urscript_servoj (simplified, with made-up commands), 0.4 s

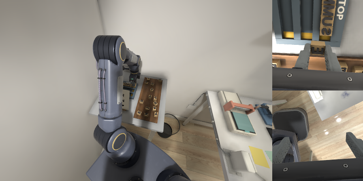R joints 33 -6 16 69 -19 110 -25, 296 -420 1234, 0 0 -100, 0 -100 0, 110. L joints 0 31 -27 93 -7 51 92, 466 377 879, 0 0 -100, 94 35 0, 27. Torso joints 477. Base. Head 36 52. Camera 33 44 1484, 50 36 -79, 59 -81 0
right: servoj([0.5763, -0.1111, 0.2768, 1.2016, -0.3230, 1.9238, -0.4310])
right: rq_move(0)
left: servoj([-0.0026, 0.5447, -0.4644, 1.6242, -0.1163, 0.8884, 1.6070])
left: rq_move(192)
set_torso([0.477])
set_base([0.000, 0.000, 0.0000])
set_head([0.6295, 0.9066])

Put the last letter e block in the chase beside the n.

left: servoj([0.1280, 0.4792, -0.4845, 1.6653, -0.1064, 0.8625, 1.4586])
left: rq_move(205)
set_base([0.000, 0.000, -0.0001])
set_head([0.6275, 0.9067])
